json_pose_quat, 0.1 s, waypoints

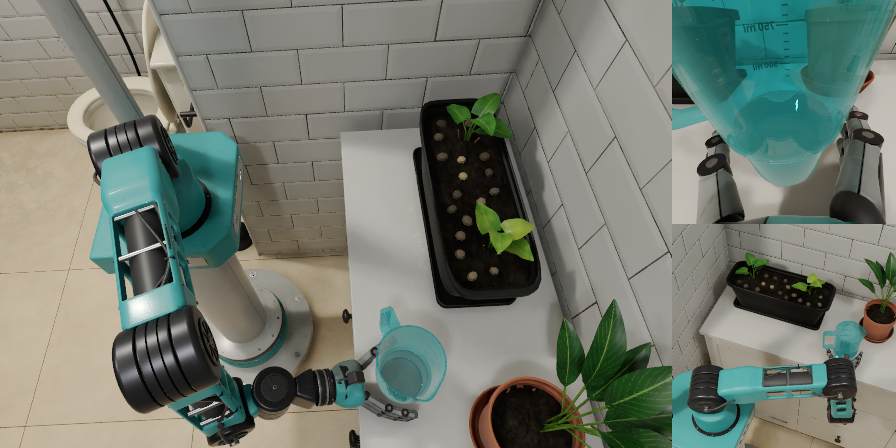R 453 -346 37, 96 11 -26, 11 -99 0, 106, tips 0 -66 121, 19 64 122, 0 64 122, -19 64 122. Camera 361 -487 861, -1 49 -87, 100 -4 -3
{"arm": {"position": [0.453, -0.346, 0.037], "rotation": [0.035, -0.792, -0.042, -0.608], "gripper": 0.106, "thumb": [0.000, -0.066, 0.121], "index": [0.019, 0.064, 0.122], "middle": [0.000, 0.064, 0.122], "ring": [-0.019, 0.064, 0.122]}}

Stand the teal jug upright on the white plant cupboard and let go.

{"arm": {"position": [0.442, -0.347, 0.037], "thumb": [0.000, -0.071, 0.117], "index": [0.019, 0.069, 0.119], "middle": [0.000, 0.069, 0.119], "ring": [-0.019, 0.069, 0.119]}}
